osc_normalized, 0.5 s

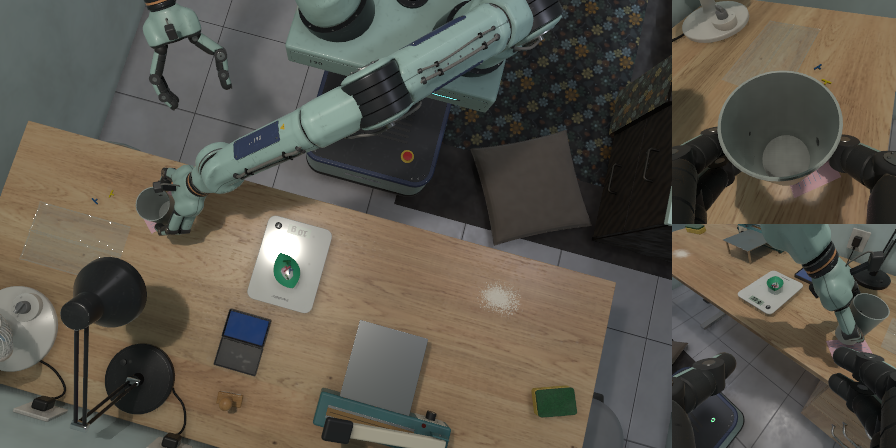R 357 -400 234, 61 42 -67, 57 -82 0, 99, tips 0 -62 177, 15 60 178, -15 60 178. L 621 -439 101, 34 -58 -74, -89 -46 -5, 66, tips 0 45 177, 15 -43 178, -15 -43 178. Camera 696 3 1292, -12 -3 -99, -27 96 1

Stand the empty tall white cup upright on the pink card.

[0.000, 0.000, 0.000, 0.000, 0.000, 0.000, -0.30, 0.000, 0.000, 0.000, 0.000, 0.000, 0.000, 0.000, 0.000, 0.000, -0.040, -0.133, -0.193, -0.106, 0.010, 0.069, 0.33, 0.000, 0.000, 0.000, 0.000, 0.000, 0.000, 0.000, 0.000, 0.000]
